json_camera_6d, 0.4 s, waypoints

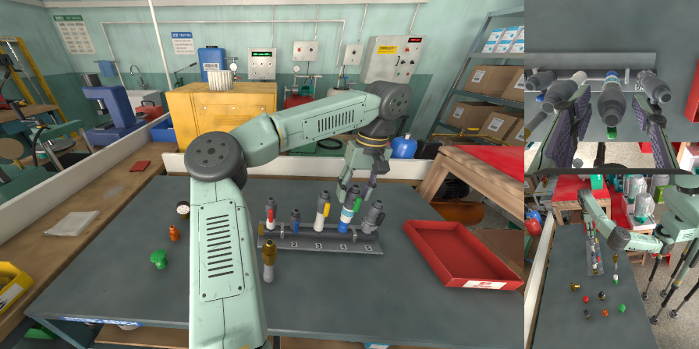R 252 53 525, 0 84 54, 100 4 -5, 55. Base. Camera 514, 0 -84 -54
{"arm": {"position": [0.252, 0.053, 0.525], "rotation": [0.065, -0.537, 0.841, 0.998, 0.037, -0.053], "gripper": 0.055}, "base": [0.000, 0.000, 0.000]}

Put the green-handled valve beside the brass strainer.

{"arm": {"position": [0.251, 0.063, 0.530], "rotation": [0.064, -0.537, 0.841, 0.998, 0.036, -0.053], "gripper": 0.055}, "base": [0.000, 0.000, 0.000]}
